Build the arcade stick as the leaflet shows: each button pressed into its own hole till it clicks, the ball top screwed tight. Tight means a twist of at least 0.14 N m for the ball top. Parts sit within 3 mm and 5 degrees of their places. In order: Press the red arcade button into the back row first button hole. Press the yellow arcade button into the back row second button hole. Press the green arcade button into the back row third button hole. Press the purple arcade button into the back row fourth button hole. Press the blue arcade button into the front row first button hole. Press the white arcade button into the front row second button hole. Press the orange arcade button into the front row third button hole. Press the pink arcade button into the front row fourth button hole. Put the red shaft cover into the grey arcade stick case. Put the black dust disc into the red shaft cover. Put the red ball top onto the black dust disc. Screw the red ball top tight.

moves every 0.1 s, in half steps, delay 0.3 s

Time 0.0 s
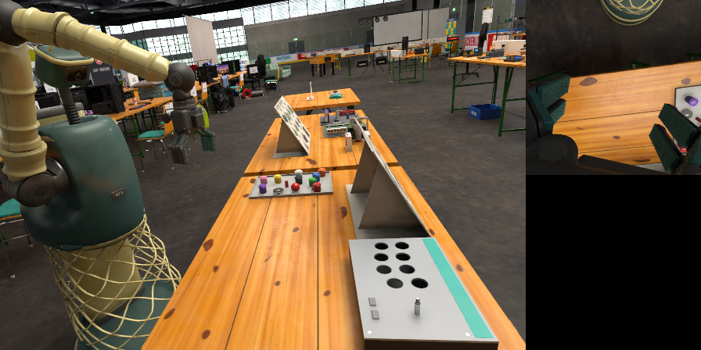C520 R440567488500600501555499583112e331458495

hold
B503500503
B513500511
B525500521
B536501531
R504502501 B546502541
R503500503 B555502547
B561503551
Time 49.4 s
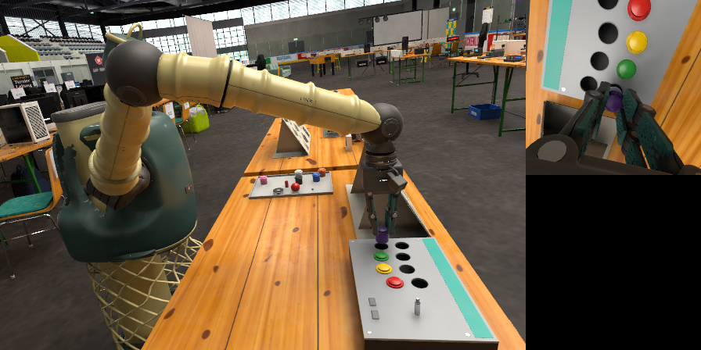C520 R555601417500600500401500516021e442502408

R498526499
R498528499
R500528500e506514489
R503526499e505514491
R501520498
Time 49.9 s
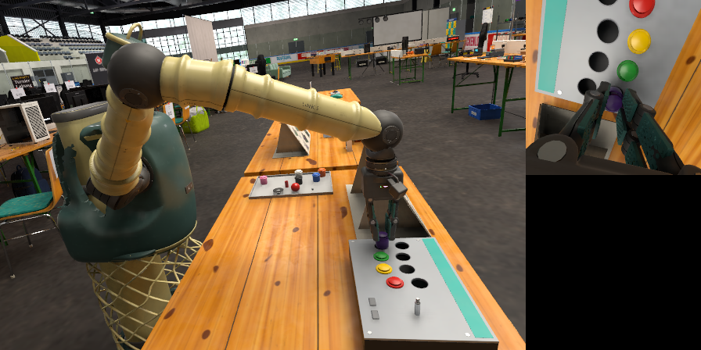C520 R555606417500600500401500516021e443503408

R500512500
R502508501
R503500499
R503496499
R501494498
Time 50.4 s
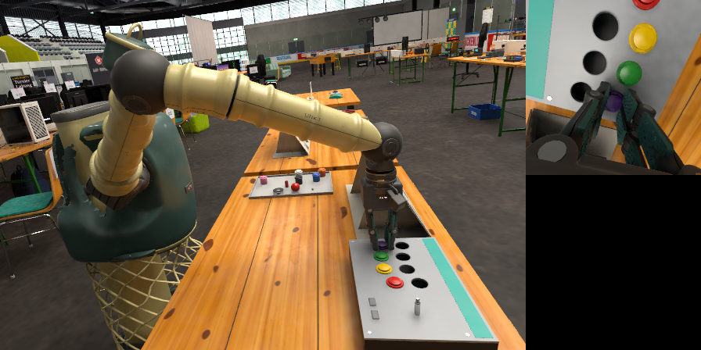C520 R554611417500600500401500516021e444506406

hold
hold
R499498502500500500500
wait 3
R500498500500500500514
R500498500500500500508
hold
R499500502
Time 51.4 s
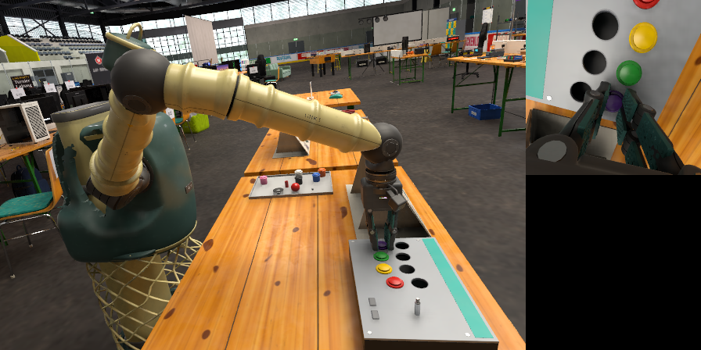C520 R554612417500600500401500516021e444506406

R497492501
R493468502
R475454505
R443464514
R416484522
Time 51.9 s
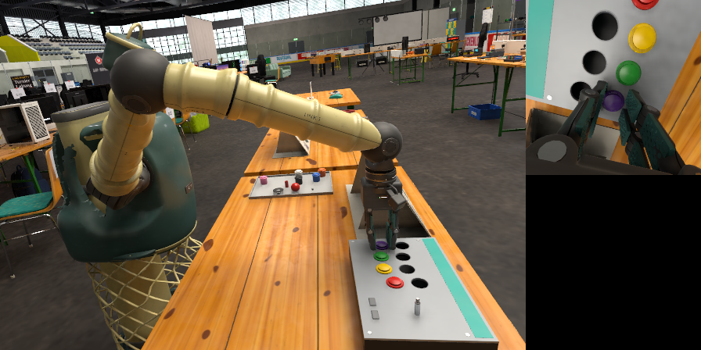C520 R554610417500600500401500516029e444506406

R402494532e425466478
R399498548e428466483
R405500562e440464498
R415500576e455464511
R430502589499500502500e472466523
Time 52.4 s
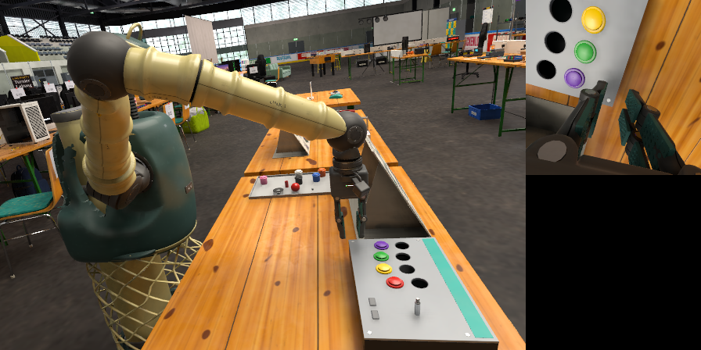C520 R535604423500600500401500516029e429497404

R443502600e492466533
R457502608
R471502612
R485502615
R493502615e540478561
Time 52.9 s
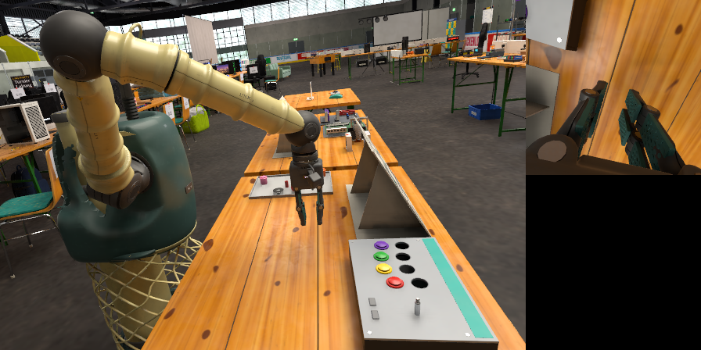C520 R517604446500600499401501516029e419487407

R501500618e543482562
R505500617e546486567
R512502615e551488571
R518502617e554492576
R520502615e552496575
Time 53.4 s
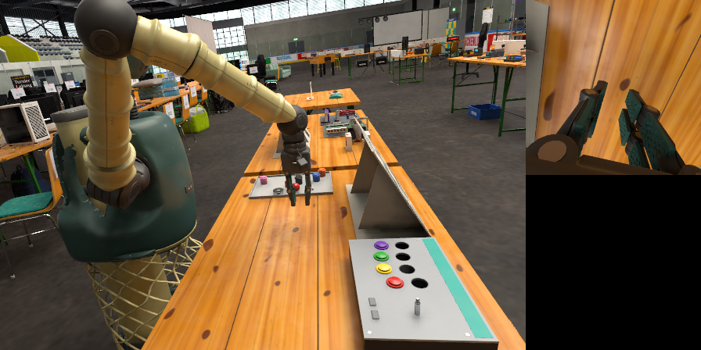C520 R514604476500600499401500516029e427479424

R522502616
R527502613
R529502614
R531502615
R533502613
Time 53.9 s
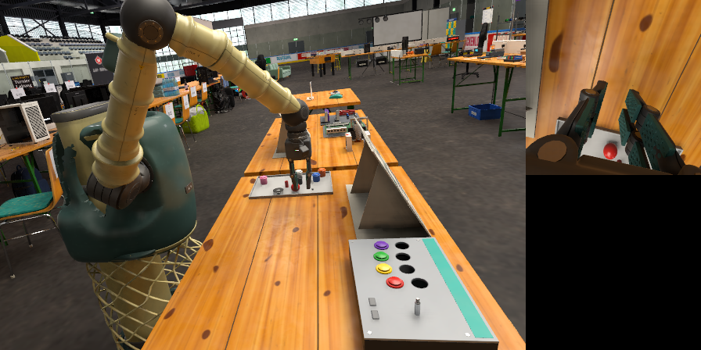C520 R520604506500600499401500516029e441476445

R534502611e548520574
R538502611
R538502611
R536502606
R533504594
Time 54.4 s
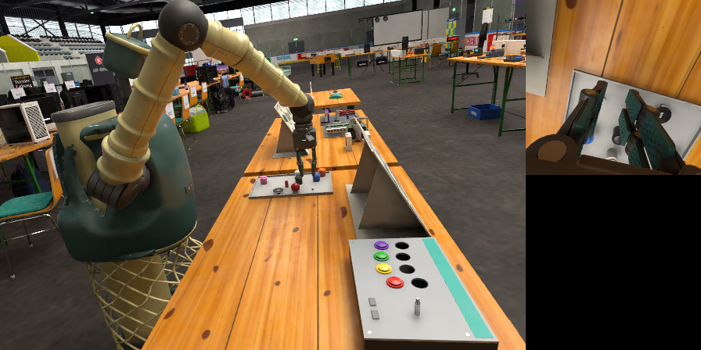C520 R528605533500600499401500516029e454479467

R527508574
R517516547
R511518526
hold
R501502503
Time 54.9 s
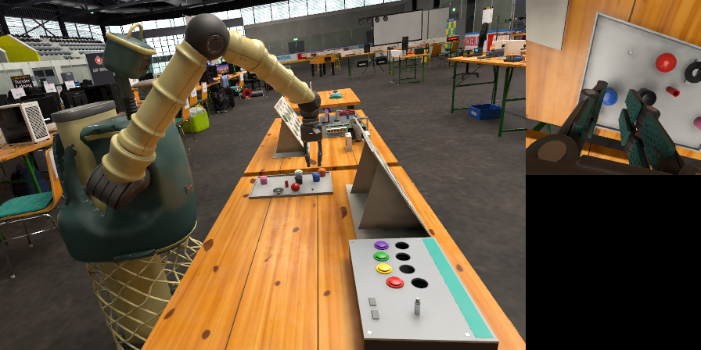C520 R538606560499600499401500516029e464486487

hold
hold
R500518500
R501534498
R501540498
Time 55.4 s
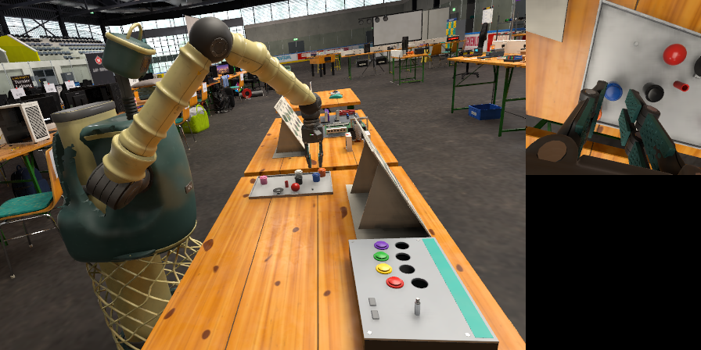C520 R539608562500600500401500516029e466487490

R500536500e516516503
R498526499
R500516500
R500506500
hold
